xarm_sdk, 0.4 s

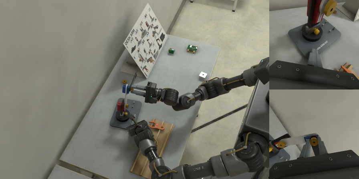R 713 32 236, 98 17 3, 1 -26 97, 24. L 684 122 25, 58 -46 -67, -62 -78 0, 0. Base. Camera 178 1030 1657, 29 -55 -78, -90 -43 -3
right.set_servo_cartesian([713.5, 31.8, 236.0, 88.1, -14.9, 100.5])
right.set_gripper_position(187)
left.set_servo_cartesian([684.4, 121.7, 25.3, 179.9, -48.0, -38.6])
left.set_gripper_position(0)
base.move(0.0, 0.0, 0.0)

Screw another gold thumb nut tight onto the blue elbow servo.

right.set_servo_cartesian([719.0, 33.0, 230.8, 85.9, -67.4, 104.2])
right.set_gripper_position(1)
left.set_servo_cartesian([683.0, 124.1, -2.3, 179.8, -44.9, -38.6])
left.set_gripper_position(7)
